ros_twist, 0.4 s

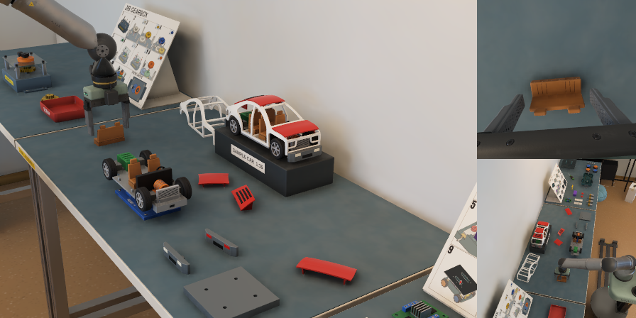R 530 140 45, 0 0 -100, 100 4 0, 94. Base. Camera -82 -1468 671, 50 77 -39, 84 -54 0

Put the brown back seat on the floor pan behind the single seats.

twist: {linear: {x: -0.001, y: 0.000, z: -0.049}, angular: {x: 0.00, y: 0.00, z: 0.00}}
gripper: {position: 0.094}
cmd_vel: {linear: {x: 0.000, y: 0.000}, angular: {z: 0.000}}
